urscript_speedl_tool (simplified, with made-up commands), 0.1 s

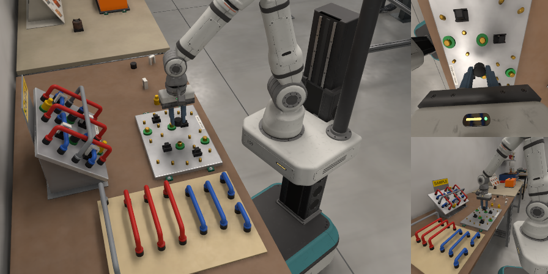R -97 897 1160, 0 100 1, -95 0 -32, 27. Base. Camera 978, 0 64 77, 100 0 0

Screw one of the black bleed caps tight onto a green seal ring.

speedl(in_tool([0.146, 0.048, 0.039, 0.04, 0.02, -0.44]), a=5)
rq_move(252)
set_base([0.000, 0.000, 0.00])
